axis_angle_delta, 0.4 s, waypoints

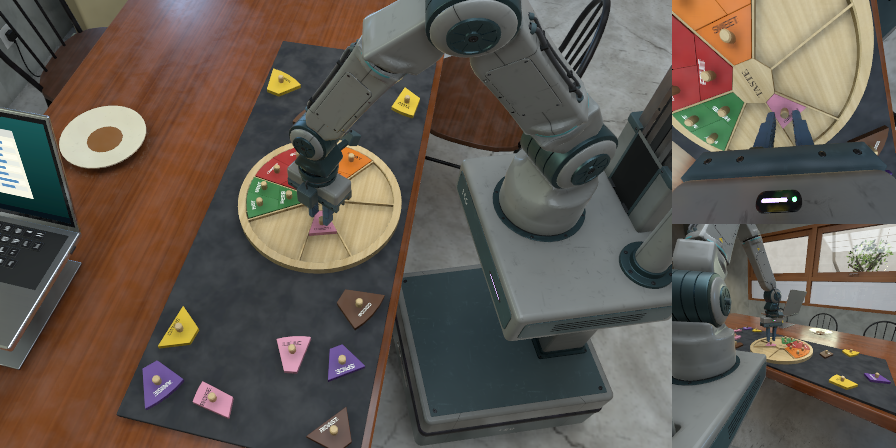R 454 -68 789, 0 0 -100, -71 70 0, 24. Base. Camera 499 556 1661, -7 -56 -82, -99 13 -1

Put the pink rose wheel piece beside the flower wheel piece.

position: 5.0 7.2 1.8; rotation: -0.01 0.00 1.00 16.4; gripper: 3.8
